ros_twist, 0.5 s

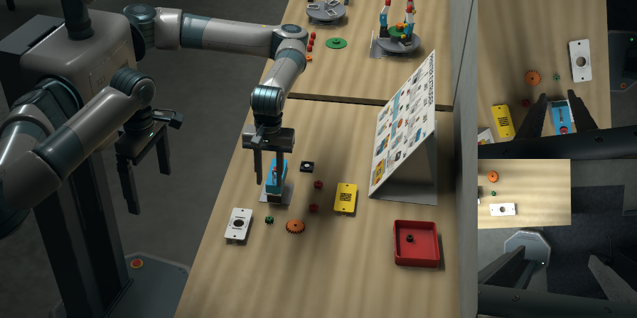R 396 -301 363, 0 0 -100, 0 -100 0, 128. L 535 48 145, 0 0 -100, -98 -19 0, 42. Base. Camera 1057 -1228 1333, -34 70 -63, 92 40 -5

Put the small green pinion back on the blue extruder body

right_twist: {linear: {x: 0.000, y: 0.000, z: 0.000}, angular: {x: 0.00, y: 0.00, z: 0.00}}
right_gripper: {position: 0.128}
left_twist: {linear: {x: 0.002, y: -0.011, z: -0.154}, angular: {x: 0.00, y: 0.00, z: 0.00}}
left_gripper: {position: 0.042}
cmd_vel: {linear: {x: 0.000, y: 0.000}, angular: {z: 0.000}}
